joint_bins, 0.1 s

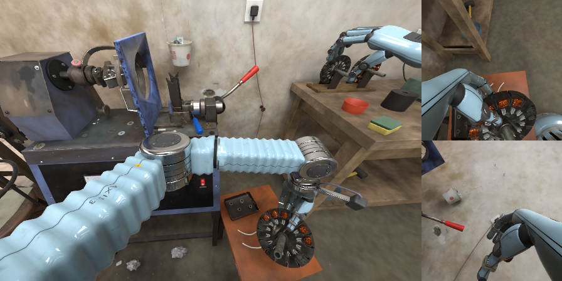R joints 30 71 29 91 92 -56 -34, 621 -430 1111, 59 0 -80, 72 45 53, 70, tips 16 46 128, 25 132 128, 7 133 127, -11 133 122, -27 136 106. L joints 93 0 -73 80 77 -81 50, 334 -256 763, -52 43 -74, -43 61 66, 17, tips 17 -71 127, 25 -105 128, 6 -104 127, -11 -103 122, -28 -102 106. Torso joints 262. Camera 179 -7 1227, 76 -6 -65, -7 -100 0

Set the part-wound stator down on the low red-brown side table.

128 128 128 128 128 128 128 166 128 128 128 128 128 128 128 128 128 128 128 128 128 128 128 127 123 115 116 137 141 117 4 128 128 128 128 128 128 128 128 128 128 128 128 128 128 128 128
